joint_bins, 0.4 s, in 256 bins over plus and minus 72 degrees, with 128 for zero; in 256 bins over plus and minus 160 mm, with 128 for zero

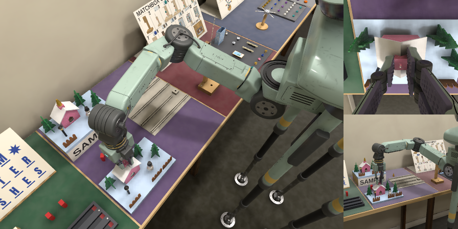R joints 3 107 -87 96 -73 92 105, 583 376 111, 0 0 -100, -20 -98 0, 17. Torso joints 613. Base. Camera 305 590 827, 25 -52 -82, -90 -44 0

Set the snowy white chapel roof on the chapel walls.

128 128 128 128 128 128 128 68 128 128 128 128
